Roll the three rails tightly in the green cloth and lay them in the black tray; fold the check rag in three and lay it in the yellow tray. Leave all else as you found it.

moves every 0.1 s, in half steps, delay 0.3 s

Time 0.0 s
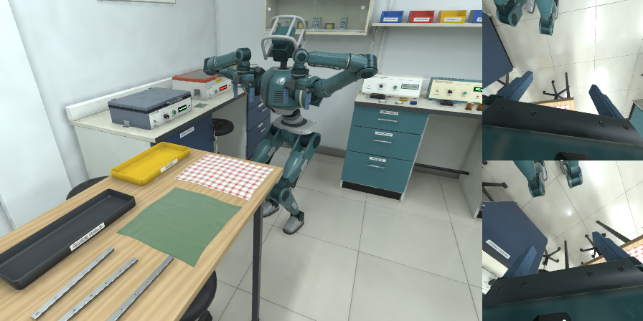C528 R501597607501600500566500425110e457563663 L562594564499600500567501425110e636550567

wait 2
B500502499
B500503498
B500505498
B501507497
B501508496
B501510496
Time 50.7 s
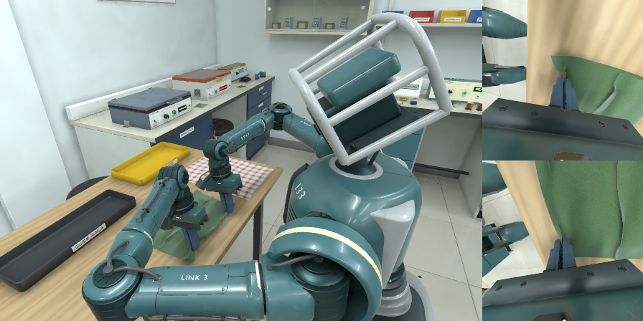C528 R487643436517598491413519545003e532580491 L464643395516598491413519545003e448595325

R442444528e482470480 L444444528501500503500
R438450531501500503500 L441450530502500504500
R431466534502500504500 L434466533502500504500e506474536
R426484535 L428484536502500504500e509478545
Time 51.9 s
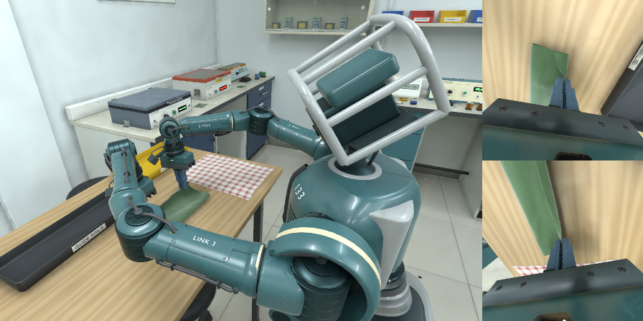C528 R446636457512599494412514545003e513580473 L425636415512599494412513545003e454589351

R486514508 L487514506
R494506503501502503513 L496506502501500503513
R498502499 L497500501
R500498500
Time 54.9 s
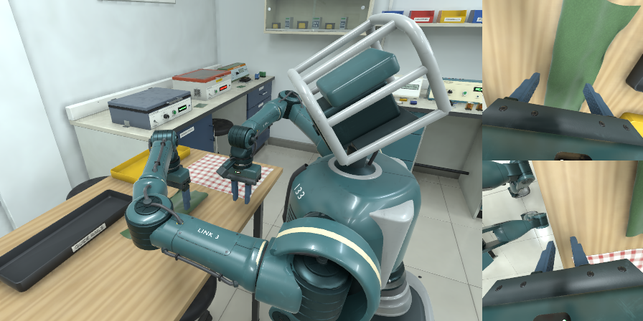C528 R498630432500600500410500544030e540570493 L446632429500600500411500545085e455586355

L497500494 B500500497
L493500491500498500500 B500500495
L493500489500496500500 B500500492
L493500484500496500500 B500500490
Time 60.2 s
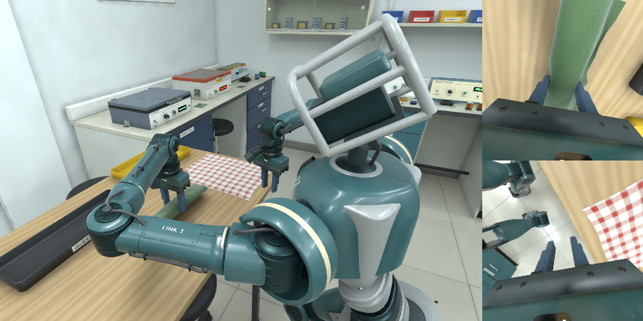C528 R522631449500600500429500571030e582570494 L444628427500600500411500546048e437588354

L419496445500496500500e495498446
L417500444
L417498444502498501500
L418500442
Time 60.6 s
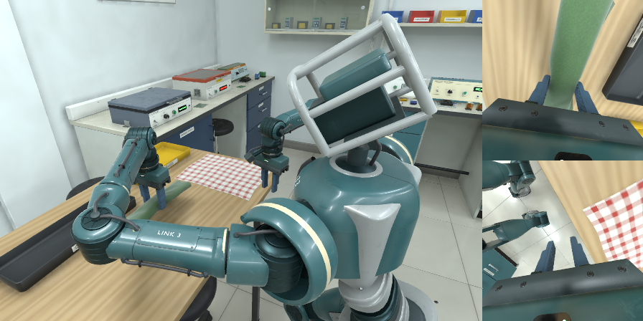C528 R522631449500600500429500571030e582571494 L429627417501600500410501544048e435586343

L417500444499496502500
L416502453499496502500
L415506464501498503500
L419508485501498505500e501494514
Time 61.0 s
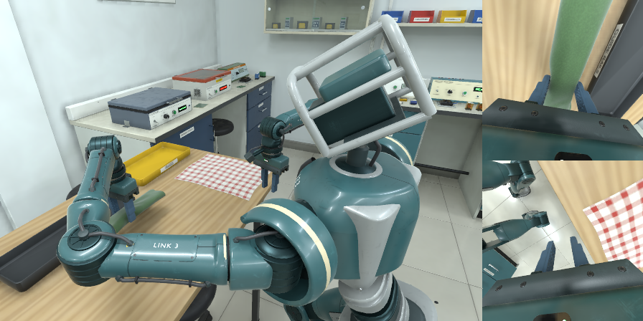C528 R522631449500600500429500571030e582571494 L411628404501600500409501543048e435587334

L428508504503500506500
L435508520502500508500
L441512526502500508500
L445514526503500506500
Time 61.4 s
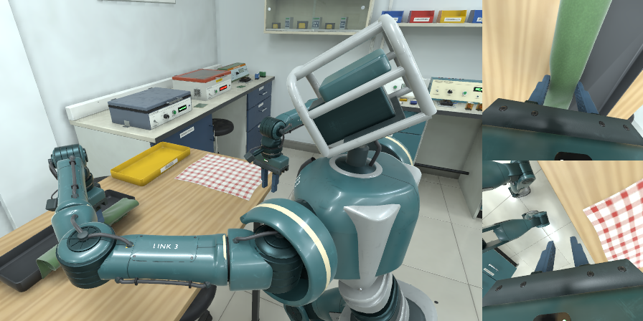C528 R522631449500600500429500571030e582570494 L393630400498600501409498542048e435587337

L449518523
L461524519501500503500
L473528514
L482528508
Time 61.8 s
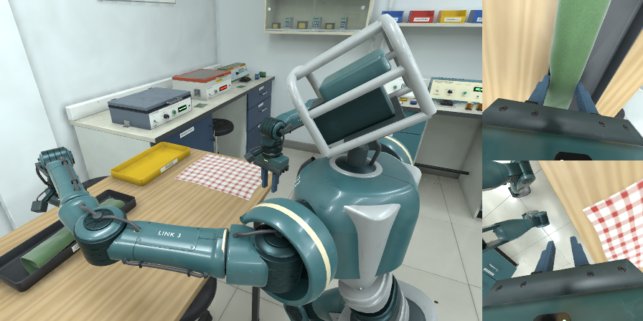C528 R522631449500600500429500571030e582571494 L379636406495600503409494542048e436588351

L491522504
L497508501
L500504500499498502514
hold
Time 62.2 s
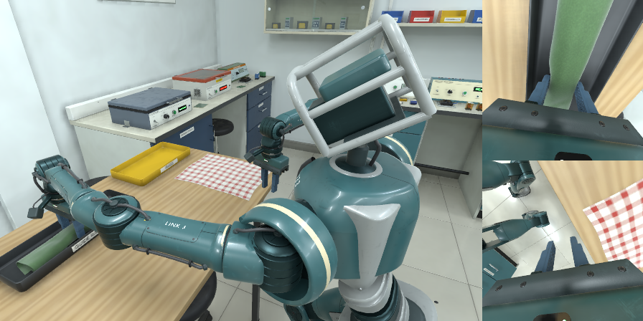C528 R522631449500600500429500571030e582570494 L376642408494600503409493542048e438591359

L501502498500500500500
L501500498
hold
hold
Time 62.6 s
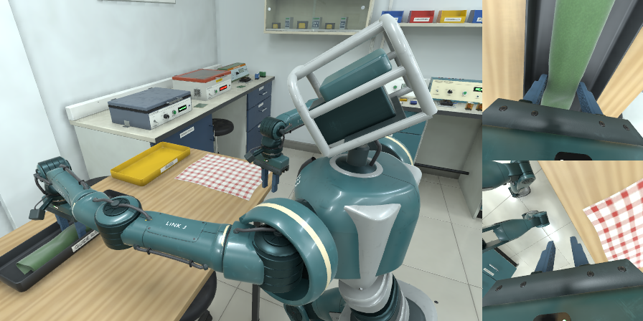C528 R522631449500600500429500571030e582571494 L376642408494600503409493541062e438591359

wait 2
L500474500
L504446500
L524430503500502500500
L546432504498504499500e491468455
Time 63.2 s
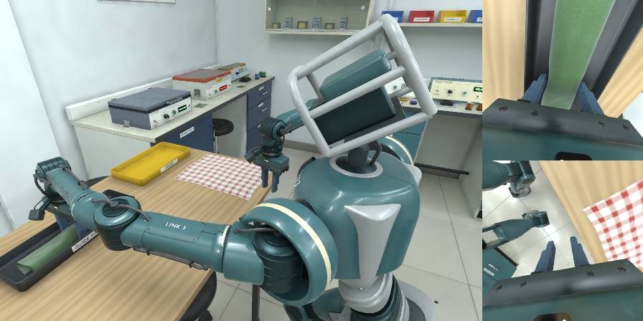C528 R522631449500600500429500571030e582571494 L376641408494600503409493541062e438590359

L569456506499506497500
L588484508499508497500
L597496508499508497500
L604498508499510497468
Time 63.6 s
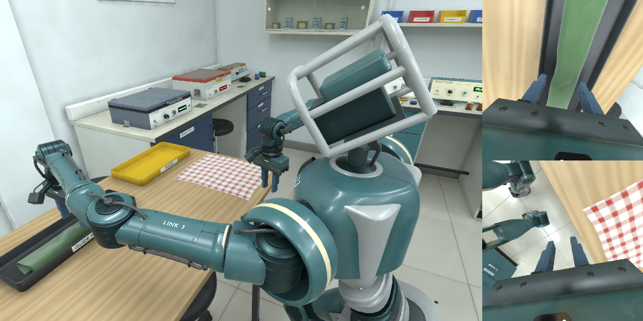C528 R522631449500600500429500571030e582571494 L383627409494600503410493543062e436584350

L606500509499510497500
L606504509499510495500
L608506510499510495500
L608506510498510496500e500500493
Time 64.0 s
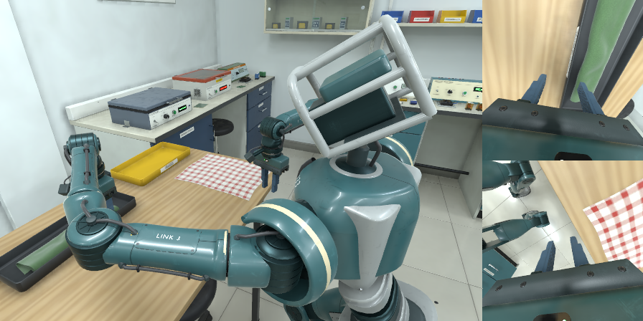C528 R522631449500600500429500571030e582571494 L404626410494600503413493549057e435586339

L606508509498510496500e500496500
L606508509498510496500
L606508509499508495500
L608506510500510496500
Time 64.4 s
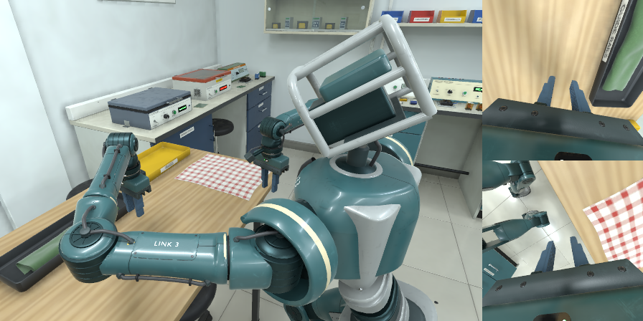C528 R522631449500600500429500571030e582570494 L430627413496600502418496557030e435586337

L608508510499510497500
L605508511498510496500
L605506511498510496500
L604506508498510496500e507492548
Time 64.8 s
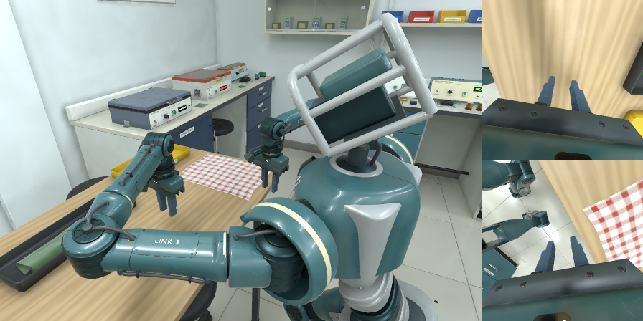C528 R522631449500600500429500571030e582570494 L451628414497600502421497562030e435587342

L604506508499510497500
L602506509499508497500
L585506509499508497500
L564504505498506499500
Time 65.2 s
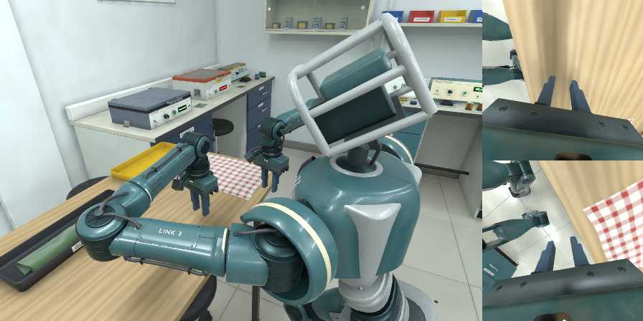C528 R522631449500600500429500571030e582570494 L477630417499600501427499568030e437586353

L536502502498504499500
hold
L500500500
hold
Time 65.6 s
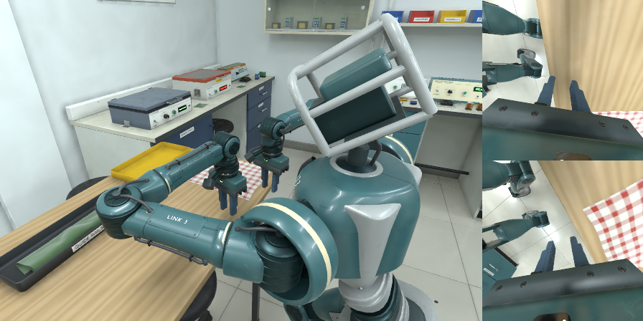C528 R522631449500600500429500571030e582570494 L491631418499600500430500571030e440586364

hold
B500498501
B501495503
B502491506
B503487508
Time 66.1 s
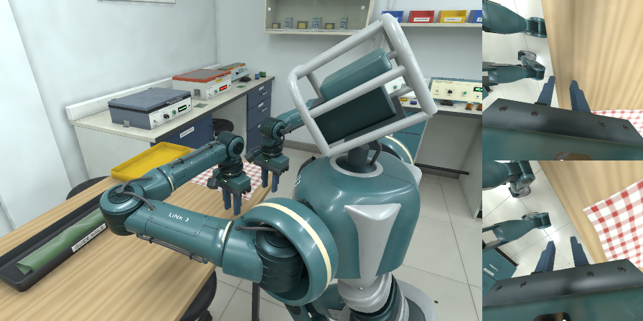C528 R522631449500600500429500571030e582570494 L491631418500600500430500571030e440586364

B504482511
B505478513
B505476515
B506473517
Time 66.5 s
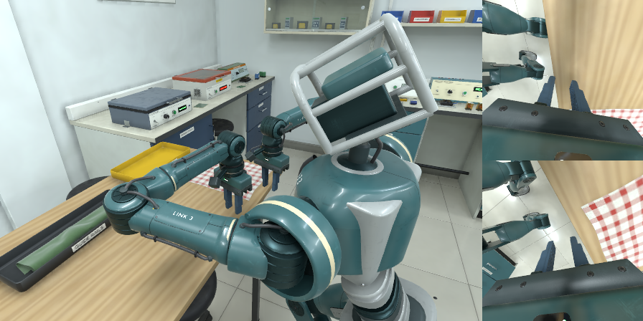C528 R523631452500600500428500569030e582570499 L493631421500600500429500570030e443586365

B507470519
B507468521
B507466522
B508464523
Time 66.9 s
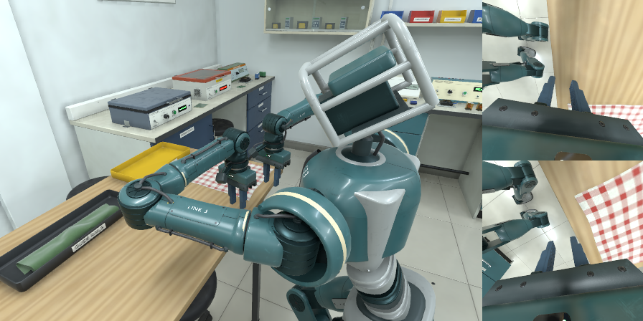C528 R525631460500600500424500565030e581570511 L496631427500600500425500566030e450586370

B508463523
B508463523
B509463523
B509464523
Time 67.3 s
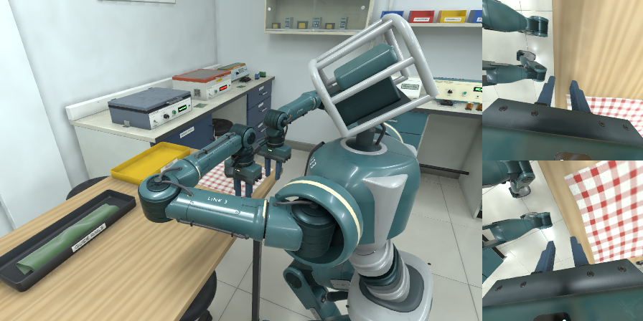C528 R527631473500600500420500559030e580570525 L501631437500600500420500560030e458586376

B508465523
B507466522
B507468520
B507470519
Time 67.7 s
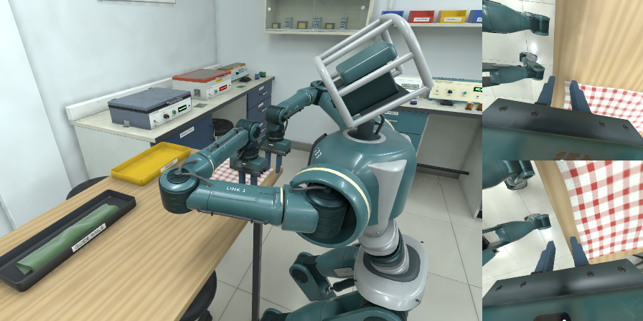C528 R528631484500600500415500553030e577570541 L505631447500600500416500554030e467586383

B506473517
B505475515
B504479513
B504483511
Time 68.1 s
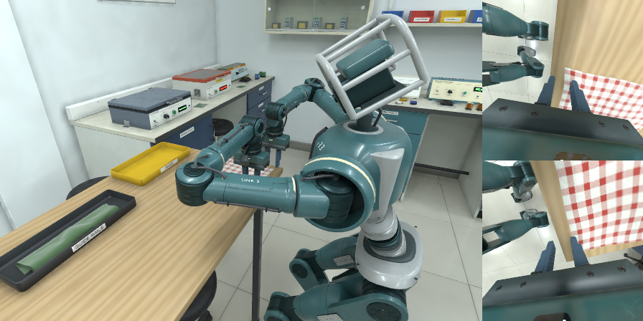C528 R528631494500600500412500548030e574570553 L507631456500600500413500549030e473586389

B503487509
B502490506
B501494504
hold
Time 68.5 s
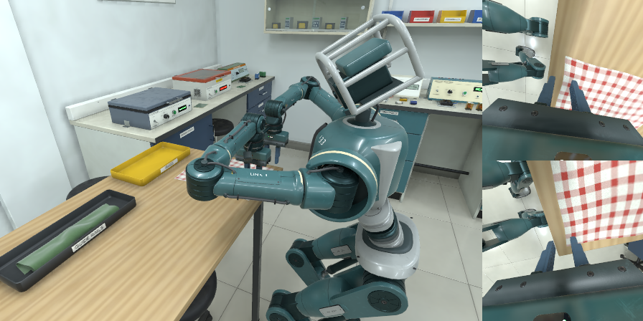C528 R528631500500600500411500545030e572570560 L509631461500600500411500546030e477586393

hold
hold
hold
R498524503 L495524501
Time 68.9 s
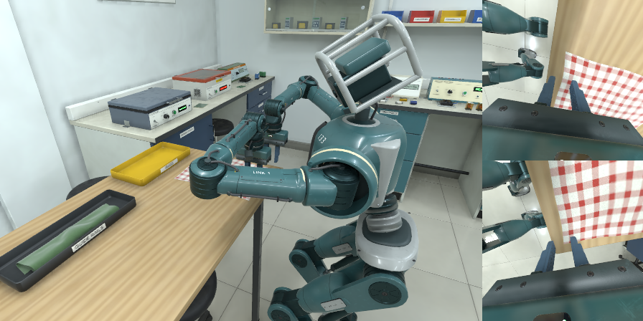C528 R528631501500600500410500545030e571570562 L509631461500600500411500546030e478586393

R494548506 L489548503
R491556507 L486556504
R494550506 L486550504500498500500
R495538504 L492538502
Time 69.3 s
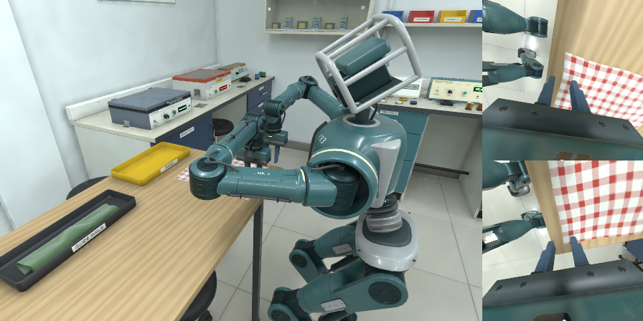C528 R528634501500600500410500545030e570573562 L508634462500600500411500546030e477589393

R496524502 L497524501
R497510501 L497512501
R495508504500502500487 L494506503500500500488
R494508503 L494506503
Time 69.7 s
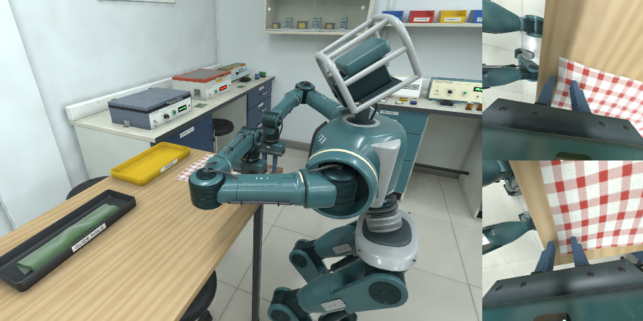C528 R527644502500600500411500545030e569577563 L506644462500600500411500545030e477593392

R495508504 L495506501
R499508502 L496506502
R499508502498500496500 L496506502499500497500
R499506502494500487500 L496504502494500487500
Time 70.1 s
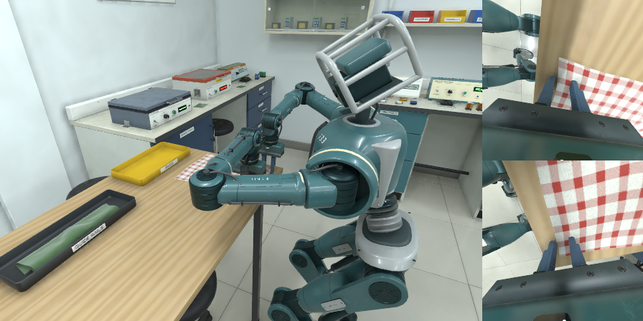C528 R526644503499600500411499545018e569578563 L505644463500600500411500545030e477593392

R496504502490500478492 L496502502488500477490
R492504505488500477500 L494504503488500477491
R492506505489500480492 L491504504491500481493
R495506504494500487495 L495506501494500487500
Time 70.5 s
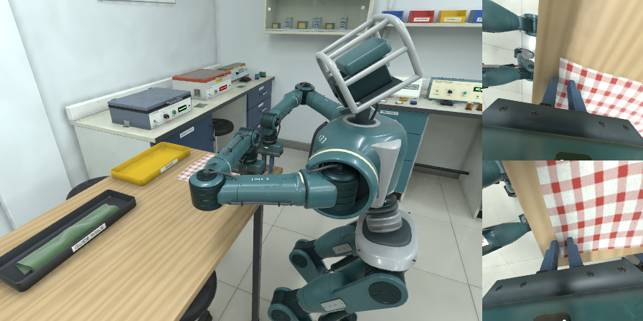C528 R525644503507600496411508545017e568578562 L504644463508600496411509545014e477594393

L497506501499500495495
R499508502
hold
hold
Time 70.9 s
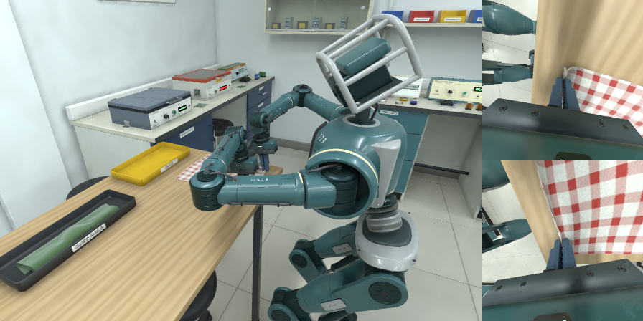C528 R524644504516598491412519544003e566580562 L503644464517598492412519544003e477595395

R511496497 L510494494
R527486490e509484501 L524484486
R540480484 L539480481
R543480481 L542482480498502499500e499482497
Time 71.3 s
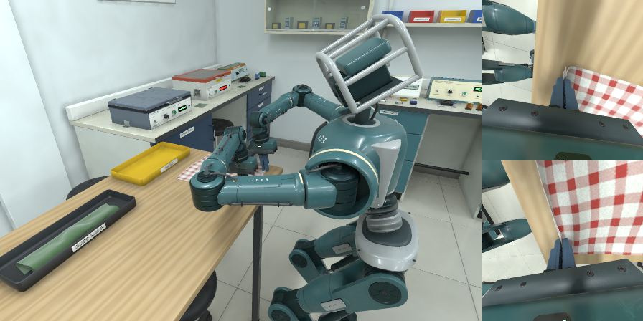C528 R525643503517598491412519544002e567580562 L504643463517598492412519544002e477595394

R524476491499500497500 L525476489498502496500e499480502
R498468503498500492500 L499466502497500494500e499488506
R467460517495500488500e494492499 L469462517494500490500e501488514
R444462528494500487500e476494486 L446462529494500487500
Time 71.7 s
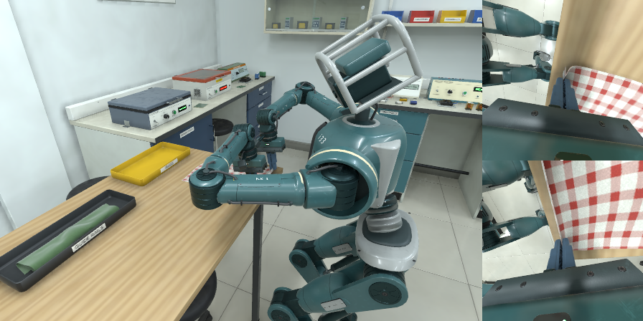C528 R532638500518598491413520544002e570576563 L511637460519598491413521544002e477592393

R434478533493500484500e464500479 L433476535492500486500
R429494535493498484500e455508474 L429496535493500484500e504482537
R430512536493500484500 L429514535493500484500e505490538
R434526533493500484500 L431526534495500485500e508506546
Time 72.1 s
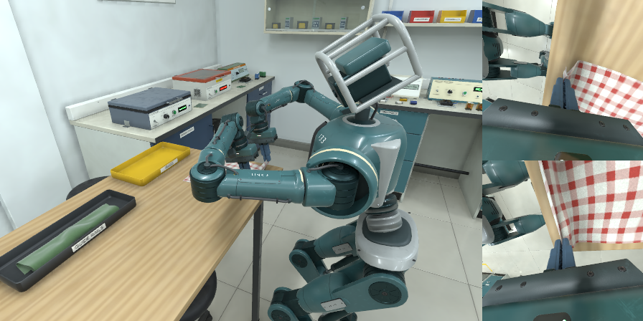C528 R521631506527595486415530543002e565575560 L501631466527595487415530543002e478590399

R440534532493500484500 L441538530494500487500e509514552
R446536529494500487500 L447538527493500489500e514504555
R458530520497500494500 L460530521497500494500e510502546
R471524513 L470522515e507508527
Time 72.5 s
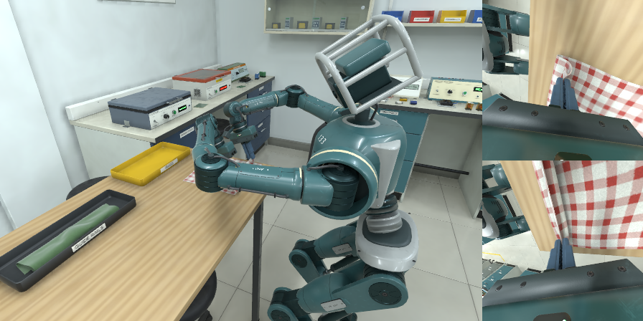C528 R505636514540589480420545541002e554580553 L485637474541589481420545540002e479590409

R486512508503500499500 L484512507e504504514
R495504504503500499513 L496506502500500500514e501502505
L500500500e500498504
R500498500 L500498500
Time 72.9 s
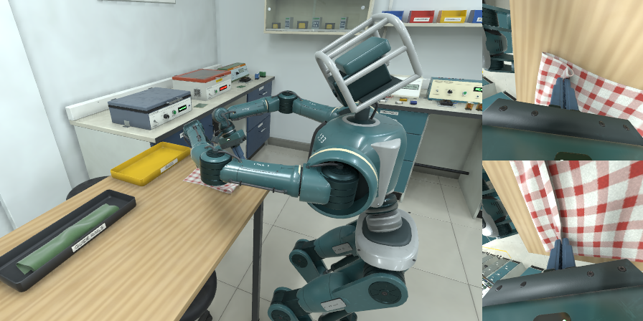C528 R500641516543588479422547540003e548584548 L480641476542588480421547540002e481591416

hold
hold
hold
hold
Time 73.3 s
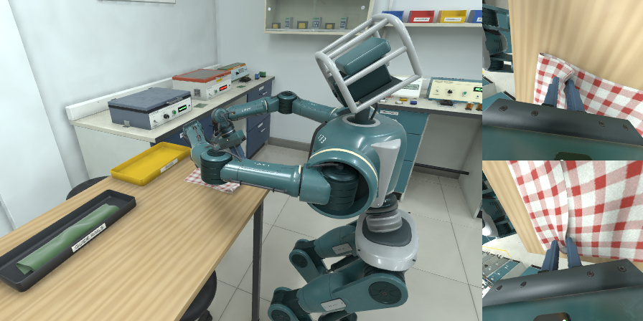C528 R500640517542588480422547541016e548584548 L480640476543588480421547540016e481590416

hold
R484498507504500509500 L484498507502500508500
R468494516508498518515 L468494516508500518514
R455488522512500523500 L456488523511500525500
R444484528513500529500 L446484529514500527500
R433480535514500531500 L433482535515500530500
R420482541515500530500 L418482540514500531500
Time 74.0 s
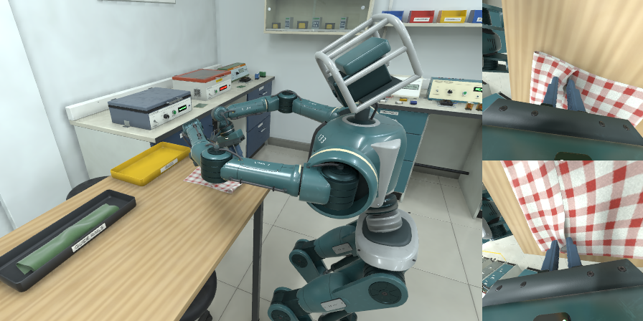C528 R494639519532594485417535543027e548582547 L473639479532594485416535542030e481588417

R412488543513500526500 L412490543513500529500
R412496543512500523500 L412498543511500525500
R427502538509500519500 L427502538509500519500
R449502528507500516500 L447502527508500514500
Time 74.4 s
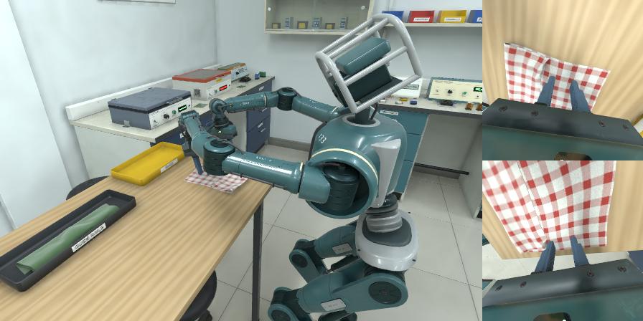C528 R479636527513599494412514545031e545579543 L459636487513599494412515545030e484585423

R473502514 L470500515
R491502504
L499502502499500502500
hold
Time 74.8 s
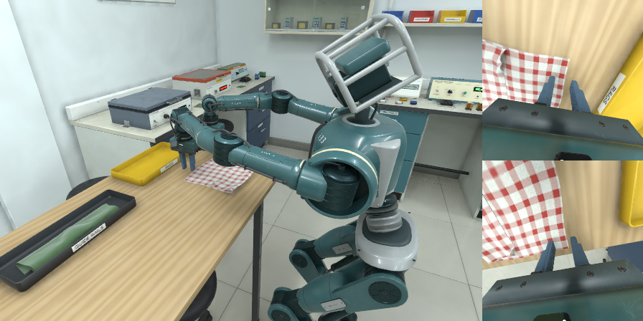C528 R465635534500600500411500545031e540580537 L445635494501600500411501545030e491585435

hold
hold
R506516497 L508516495
R513532494 L514530492e476506458
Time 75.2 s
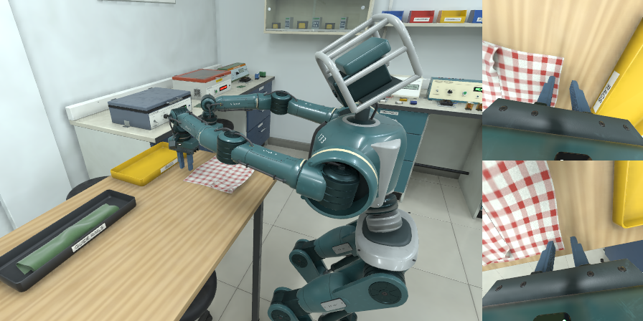C528 R465636534500600500411500545031e540581536 L444636494500600500411500545030e491585435

R513536494 L514534492
R510532494 L513530494
R505526496 L509526496
R503518499 L504518498
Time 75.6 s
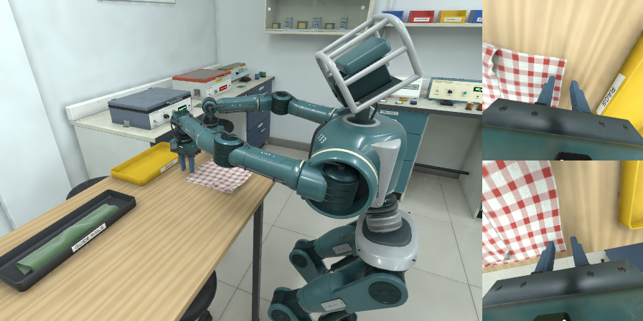C528 R467641533500600500411500545031e542582540 L447641493500600500411500545030e487586429

R503508499 L504508500
R505504499500500500487 L505508499500500500488
R505504499 L505508499
R504504498 L503508499
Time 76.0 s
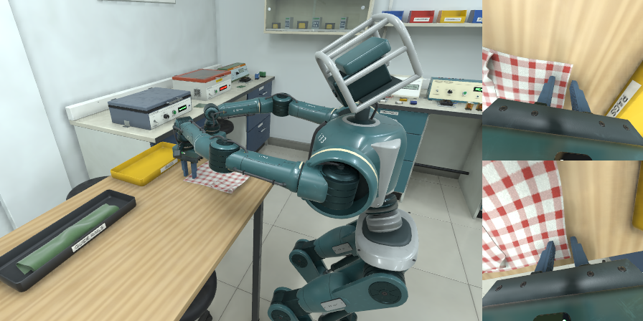C528 R468645533500600500411500545030e542584541 L448644492500600500411500545030e486588427

L501508498501500498497
R500504500502500501500 L501506498502500501500
R503504499506500510500 L501506498506498510500
R505502499509500519492 L504504498509498519495
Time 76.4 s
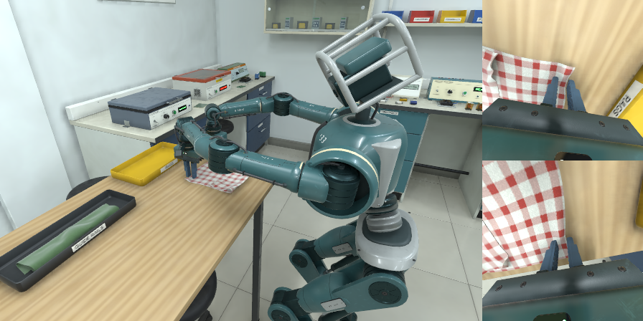C528 R469645532500600500411500545018e543584542 L449644492500600500411500545016e485588425

R506502497510500522500 L506504497510500522500
R508504498509500519487 L508504495509500519495e486486457
R506506497506500510500e515490514 L508506495506500510495
R503504499
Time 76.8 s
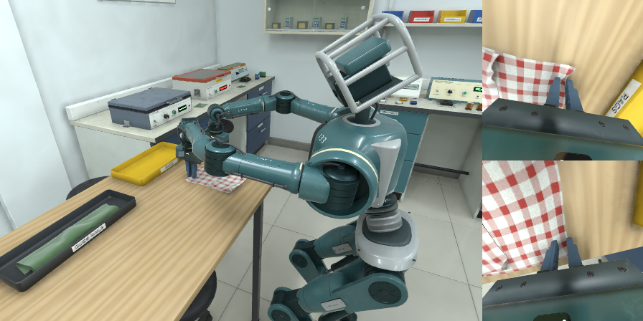C528 R470644532490599505411488545010e548581548 L450644491490599505411488544011e482586417

hold
hold
R502496501
R500490500501500498533
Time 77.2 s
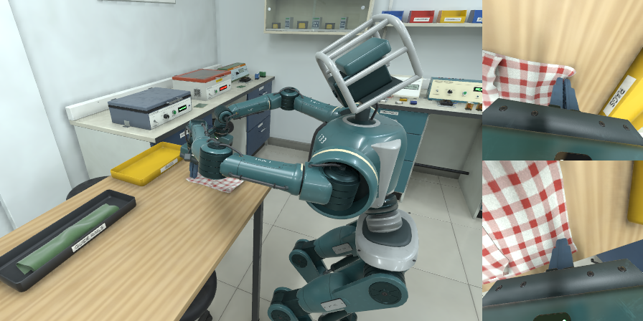C528 R471644531483598509413481545000e550580549 L451644491483598509412480544003e481585413

R492486505499500495500
R486486508494500490500
R481484509491500483500
R476480509491500481500
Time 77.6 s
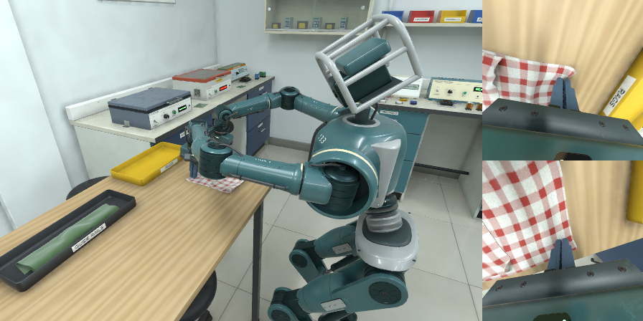C528 R470642532486599508412484545015e550579549 L451644491483598509412480544003e481585413

R479482508491500483500
R487490506494500490500
R494496503498500496500
hold
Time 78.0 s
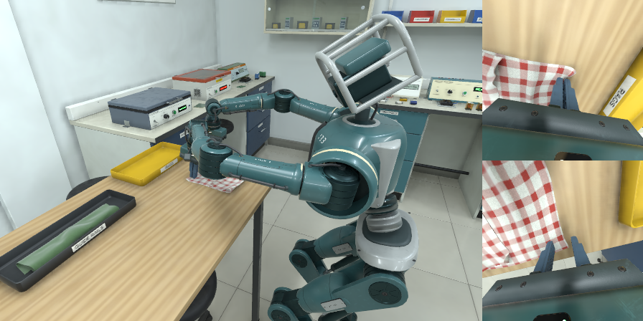C528 R466638534499600501411498545033e542581539 L451644491483598509412481544003e481585413

hold
R506512497500500500500
R513526494
R512530495
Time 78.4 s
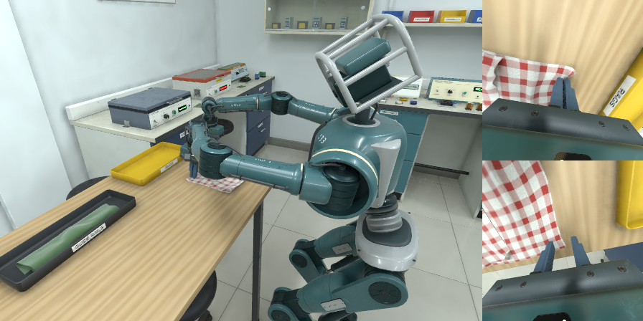C528 R465638534499600500411499545033e540581537 L451644491483598509412481544003e481585413

R508524495
R505520499
R503516499
R504510498
